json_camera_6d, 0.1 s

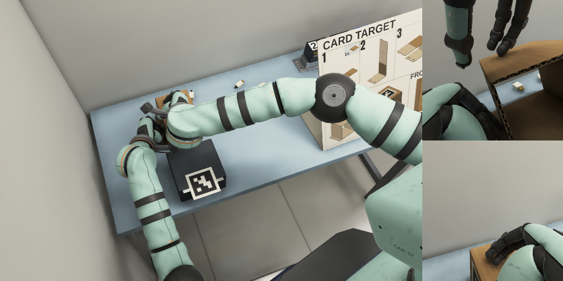R -121 -79 926, -59 18 79, 43 -76 49, 35, tips 13 15 104, 18 63 105, 4 63 105. L -138 -28 1007, 35 7 94, 44 87 -23, 0, tips 18 -37 67, 14 -42 105, 5 -37 63. Base. Camera 872, -2 -49 -87
{"right": {"position": [-0.121, -0.079, 0.926], "rotation": [-0.689, -0.624, -0.369, 0.427, -0.761, 0.488], "gripper": 0.035, "thumb": [0.013, 0.015, 0.104], "index": [0.018, 0.063, 0.105], "middle": [0.004, 0.063, 0.105]}, "left": {"position": [-0.138, -0.028, 1.007], "rotation": [0.831, -0.487, -0.270, 0.436, 0.870, -0.228], "gripper": 0.000, "thumb": [0.018, -0.037, 0.067], "index": [0.014, -0.042, 0.105], "middle": [0.005, -0.037, 0.063]}, "base": [0.000, 0.000, 0.000]}

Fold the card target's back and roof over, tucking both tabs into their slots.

{"right": {"position": [-0.123, -0.076, 0.930], "rotation": [-0.686, -0.630, -0.363, 0.426, -0.753, 0.501], "gripper": 0.039, "thumb": [0.013, 0.015, 0.104], "index": [0.017, 0.063, 0.105], "middle": [0.001, 0.070, 0.107]}, "left": {"position": [-0.138, -0.028, 1.008], "rotation": [0.830, -0.487, -0.271, 0.436, 0.870, -0.229], "gripper": 0.000, "thumb": [0.018, -0.037, 0.067], "index": [0.012, -0.046, 0.106], "middle": [0.005, -0.037, 0.062]}, "base": [0.000, 0.000, 0.000]}
